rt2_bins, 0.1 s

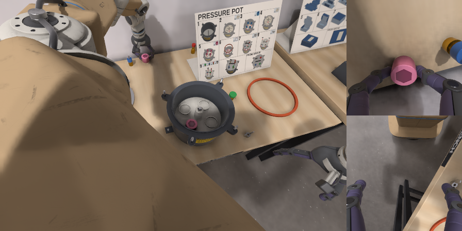R 398 -93 128, 0 0 -100, 0 100 0, 126, tips 0 -74 146, 0 74 147. L 330 719 24, 9 11 -99, -79 62 0, 36, tips 0 26 146, 0 -27 146. Base. Head 55 60. Camera 59 58 586, 28 41 -87, 82 -57 0

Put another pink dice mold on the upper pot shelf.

0 128 128 128 128 128 128 0 128 128 128 128 128 128 128 128 133 128 128 128 213 128 128 128 128 128 128 128 128 128 128 128
